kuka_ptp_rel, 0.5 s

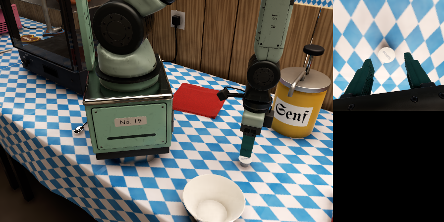R joints 20 44 0 135 5 1 5, 305 -136 69, 0 0 -100, 50 87 0, 56. Camera -2 -694 573, 12 82 -55, 99 -14 0

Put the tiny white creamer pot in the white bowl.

PTP_REL {A1 0.45, A2 7.06, A3 0.47, A4 -2.65, A5 -0.10, A6 -4.33, A7 -0.06}
GRIP(52.1)
